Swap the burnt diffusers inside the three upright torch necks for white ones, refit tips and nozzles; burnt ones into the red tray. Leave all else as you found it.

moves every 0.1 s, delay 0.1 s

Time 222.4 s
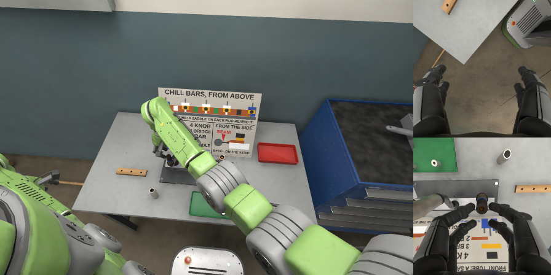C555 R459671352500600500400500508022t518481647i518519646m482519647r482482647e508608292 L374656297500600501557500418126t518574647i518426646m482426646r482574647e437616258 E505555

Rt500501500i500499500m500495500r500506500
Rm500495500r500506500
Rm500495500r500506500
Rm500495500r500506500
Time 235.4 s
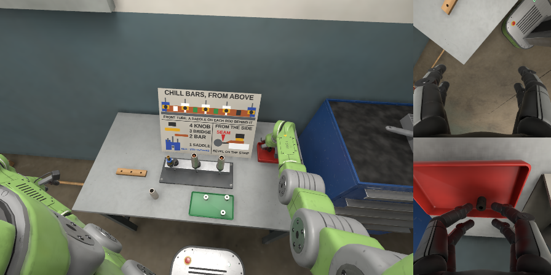C555 R583709385511594533401508510032t518476647i518524647m482526648r482476647e560623294 L373657297500600501557500418126t518574647i518426646m482426647r482574647e436617257 E505555

R494481482
R492482478498500501500t500499500
R489485471497500501500
R487488465497500501500
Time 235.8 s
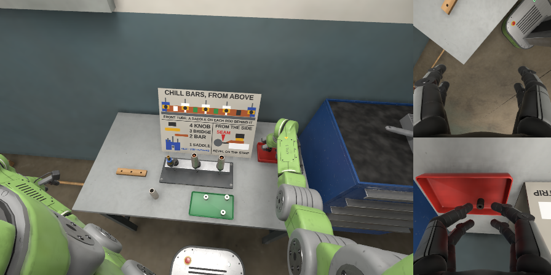C555 R580701378510595531401508510032t518476647i518524647m482524647r482476647e558627285 L373657297500600501557500418126t518574647i518426646m482426647r482574647e436617258 E505555

R487493460496500501500
R487495458496500501500i500501500m500501500r500499500
R486495458496500501500
R485495459496500501500
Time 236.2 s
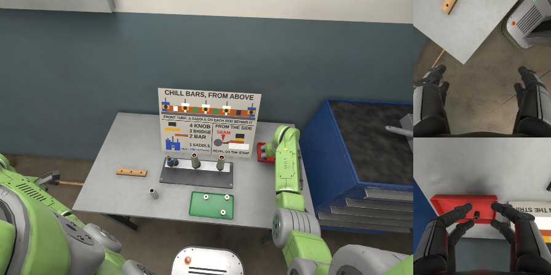C555 R574697362509596527401507509033t518475647i518524647m482524647r482476647e554633270 L373657297500600501557500418126t518574647i518426646m482426647r482574647e436617258 E505555

R486495459497500501500
R485496459497500502500
R485496459496500502500
R483497460496500501500
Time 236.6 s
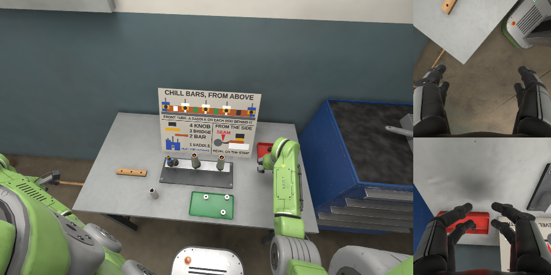C555 R568694344508597523401506509033t518475647i518525647m482525647r482475647e551635254 L373657297500600501557500418126t518574647i518426646m482426647r482574647e436617258 E505555

R479498462496500501500
R474500466496500501500
R470502472496500501500
R465503478496500501500
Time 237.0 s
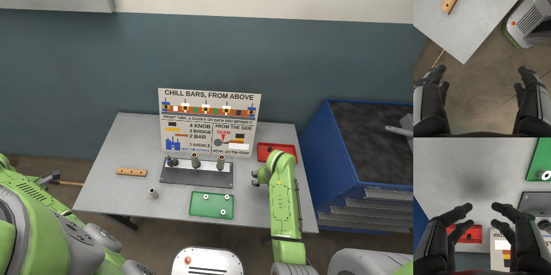C555 R558693328506598518401505509033t518475647i518525647m482525647r482475647e549635241 L373657297500600501557500418126t518574647i518426646m482426647r482574647e436617258 E505555

R461504485497500502500
R458505488497500502500t500499500r500499500
R458505488496500502500
R458505488496500502500
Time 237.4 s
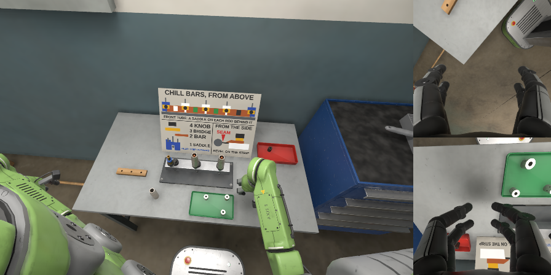C555 R541695320505599513400504509034t518475647i518525647m482525647r482475647e549635237 L373657297500600501557500418126t518574647i518426646m482426647r482574647e436617258 E505555

R457504490497500502500
R457505495497500502500
R457506501497500502500
R459506506497500502500i500501500m500501500
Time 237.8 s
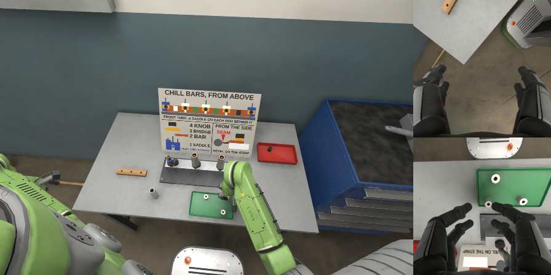C555 R523697317504600509400503509034t518475647i518525647m482525647r482474647e549636240 L373657297500600501557501418126t518574647i518426646m482426647r482574647e436617258 E505555

R463505510497499502500
R467505512497499502500
R471507511498500502500
R478510509498500502500
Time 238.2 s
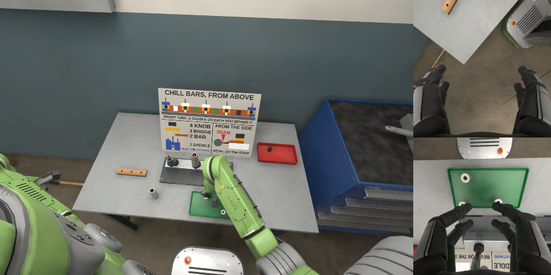C555 R506699320503600504400502508035t518475647i518526647m482526647r482474647e543636251 L373657297500600501557500418126t518574647i518426646m482426647r482574647e437617258 E505555

R484513507
R490513505499500501500
R495512503
R499510502500500501500
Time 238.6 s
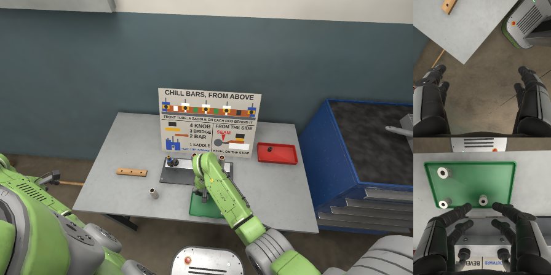C555 R498705324502600501400502508035t518475647i518526647m482526647r482474647e538636258 L373657297500600501557500418126t518574647i518426646m482426647r482574647e437617258 E505555

R500506501500500501500
R500503501
hold
hold
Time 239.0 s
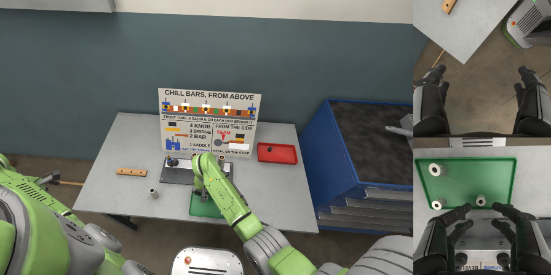C555 R497708325501600500400501508035t518475647i518526647m482526647r482474647e537636260 L373657297500600501557500418126t518574647i518426646m482426647r482574647e437617258 E505555

hold
R501500499
R501503499
R501505498i500499500m500499500
R501505498
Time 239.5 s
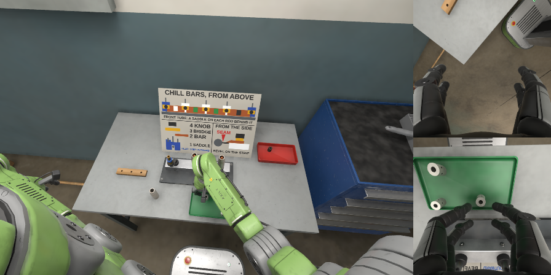C555 R497709325501600501400501508035t518475647i518526647m482526647r482474647e537636260 L373657297500600501557500418126t518574647i518426646m482426647r482574647e437617258 E505555

R501505499
R502505499500500501500
R502505499t500501500r500501500
R501505499
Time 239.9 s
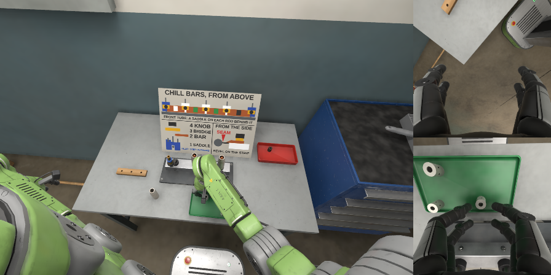C555 R498712325500600500400500508034t518475647i518525647m482525647r482474647e537637260 L373657297500600501557500418126t518574647i518426646m482426647r482574647e437617258 E505555

R501505499
R501505499
R502505499
R502505499
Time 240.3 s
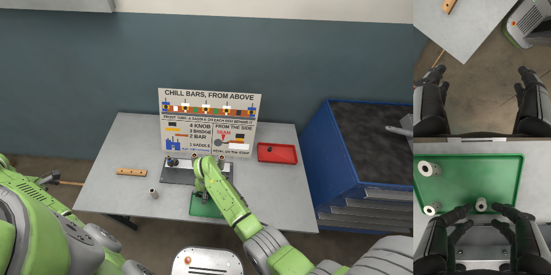C555 R498714325500600500400500508033t518475647i518525647m482525647r482475647e537637260 L373657297500600501557500418126t518574647i518426646m482426647r482574647e437617258 E505555

R501504498
R501502498
R501501499
hold
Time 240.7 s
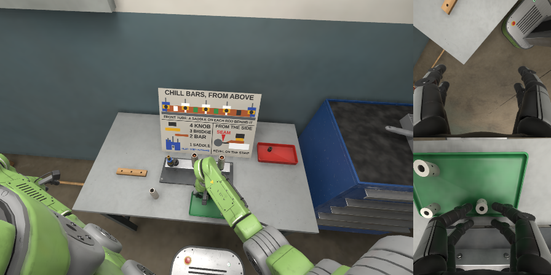C555 R498716324500600500400500508033t518475647i518525647m482525647r482475647e537638260 L373657297500600501557500418126t518574647i518426646m482426647r482574647e437617258 E505555

hold
hold
R500499499t500503500i500497500m500497500r500504500
Rt500503499i500496499m500496499r500505499
Rt500506498i500490497m500490497r500510497
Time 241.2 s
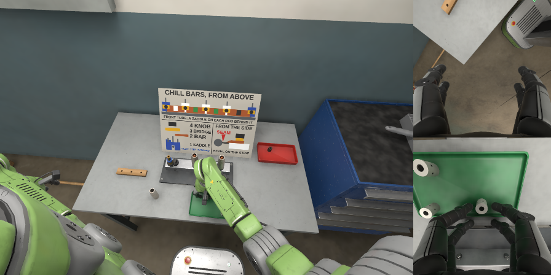C555 R498716325500600500400500508030t518477647i518524647m482524647r482477647e537637260 L373657297500600501557500418126t518574647i518426646m482426647r482574647e437617258 E505555

R501499499t500501500i500499500m500499500r500502500
Rt500503500i500496499m500495499r500505499
Rt500499501i500501501m500501501r500499501
Rt500503501i500497501m500497501r500503501
Rt500503501r500503501
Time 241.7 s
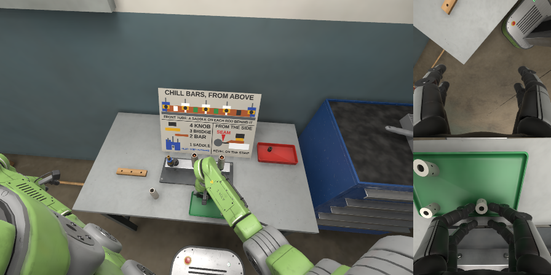C555 R498716325500600500400500508022t518480646i518519646m482518646r482483646e537637260 L373657297500600501557500418126t518574647i518426646m482426647r482574647e437617258 E505555

Rt500504500i500496500m500496500r500504500
Rt500505500i500495500m500495500r500505500
Rt500501500i500500501m500495500r500505500
Rm500496500r500505500
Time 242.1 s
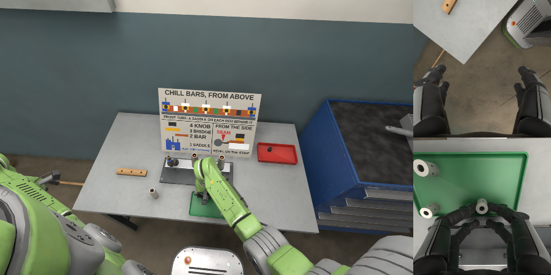C555 R498716325500600500400500508016t518484647i518516647m482514646r482488647e537637260 L373657297500600501557500418126t518574647i518426646m482426647r482574647e437617258 E505555

Ri500500499m500495500r500505500
Ri500500499m500495500r500505500
Rm500495500r500505500
Rm500495500
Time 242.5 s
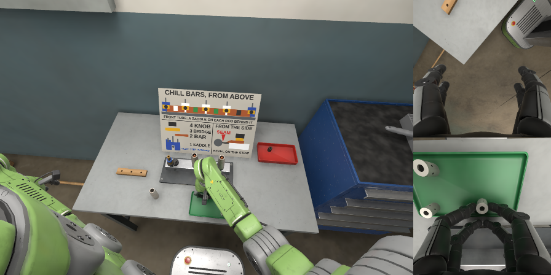C555 R498716325500600500400500508018t518484647i518517647m482508647r482493647e537637260 L373657297500600501557500418126t518574647i518426646m482426647r482574647e437617258 E505555

Rt500505498i500493498m500495497r500506497
Rt500510496i500487495m500489494r500511493
Rt500513495i500482493m500485491r500516491
hold
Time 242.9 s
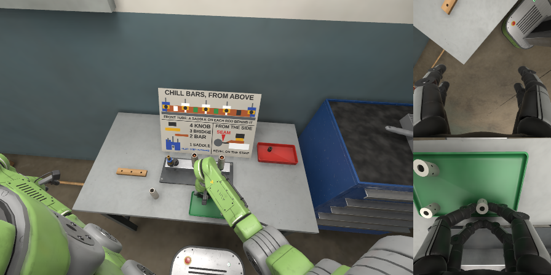C555 R498716325500600500400500508014t518486646i518516646m482507646r482495646e537637260 L373657297500600501557500418126t518574647i518426646m482426647r482574647e437617258 E505555

Rt500511496
Rm500486493
hold
hold
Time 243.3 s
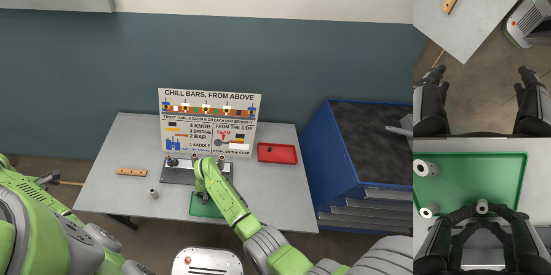C555 R498716325500600500400500508014t518486646i518516646m482506645r482495646e537637260 L373657297500600501557500418126t518574647i518426646m482426647r482574647e437617258 E505555

R501497499
R501494499
R500489500
R500484500
R498479499
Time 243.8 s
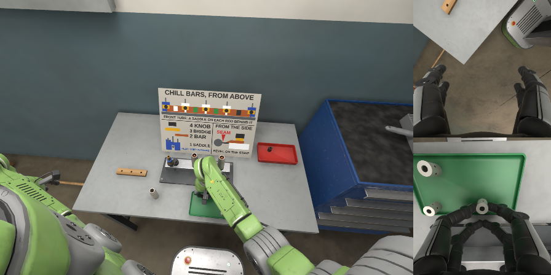C555 R498713325500600500400500508014t518486646i518516646m482506645r482495646e537637260 L373657297500600501557500418126t518574647i518426646m482426647r482574647e437617258 E505555

R495476499
R489472499
R483469500
R479470500
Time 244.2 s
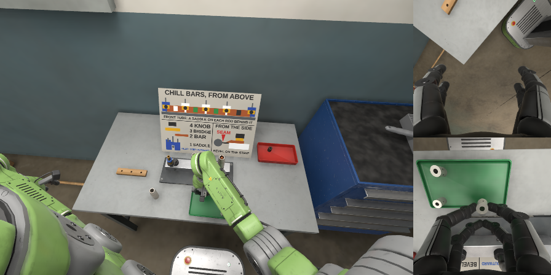C555 R495703325500600501400500508014t518486646i518516646m482506645r482495646e537636260 L373657297500600501557500418126t518574647i518426646m482426647r482574647e436617258 E505555

R476473501
R475474501
R474473502
R474472503
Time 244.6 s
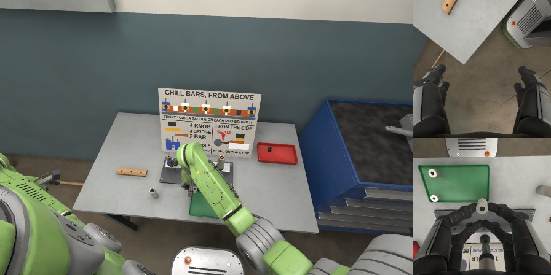C555 R485691325500600501400500508014t518486646i518515646m482506645r482495646e531632264 L373657297500600501557500418126t518574647i518426646m482426647r482574647e437617258 E505555

R475472504
R476472506500501501500
R475472508
R477472511
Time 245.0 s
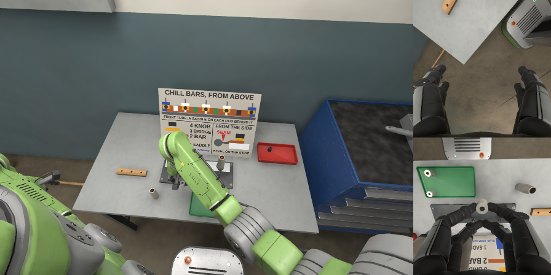C555 R473679328500600501400500509014t518486646i518515646m482506645r482495646e524626270 L373657297500600501557500418126t518574647i518426646m482426647r482574647e437617258 E505555

R478472513
R479473516
R481475518
R486479523
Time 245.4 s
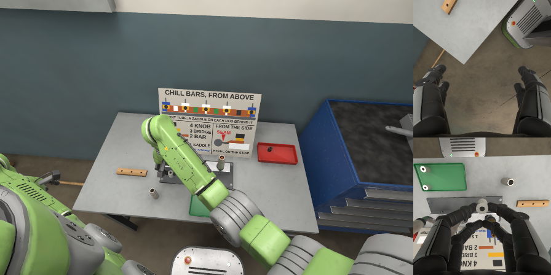C555 R463667334500600500400500509014t518486646i518515646m482506645r482495646e515618278 L373657297500600501557500418126t518574647i518426646m482426647r482574647e437617258 E505555

R491485528
R497491529
R502495526
R503500520
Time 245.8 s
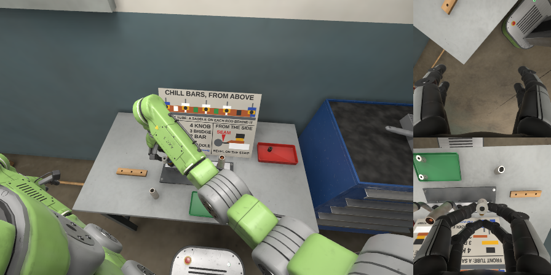C555 R458661346500600500400500509013t518486646i518515646m482506645r482495646e509608288 L374657297500600501557500418126t518574647i518426646m482426647r482574647e437617258 E505555

R502504515
R502505508
R502504502
R501502499
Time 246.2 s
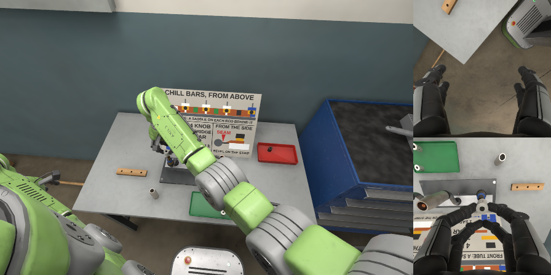C555 R459662353500600500400500509013t518486646i518515646m482506645r482495646e508605293 L374657297500600501557500418126t518574647i518426646m482426647r482574647e437617258 E505555

hold
hold
R502500498
R502501498
